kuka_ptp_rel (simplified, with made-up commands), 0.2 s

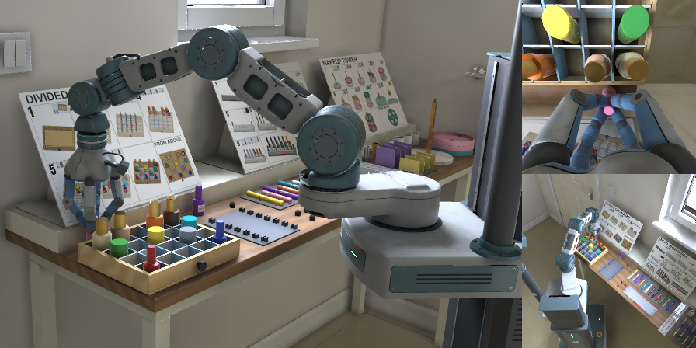R joints -12 35 50 69 0 60 -22, 675 -157 70, 0 0 -100, 100 -1 0, 13, tips 0 -17 157, 17 0 157, 0 15 158, -16 0 158. Torso joints 589. Base. Camera 512 1222 589, -13 -95 -29, -99 12 5

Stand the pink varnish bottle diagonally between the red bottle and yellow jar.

GRIP(0.0)
SET_thumb({thumb_x 0.0, thumb_y 5.0, thumb_z -3.2})
SET_index({index_x -8.7, index_y 0.0, index_z -5.0})
SET_middle({middle_x 0.0, middle_y -8.8, middle_z -5.2})
SET_ring({ring_x 8.3, ring_y 0.0, ring_z -4.9})
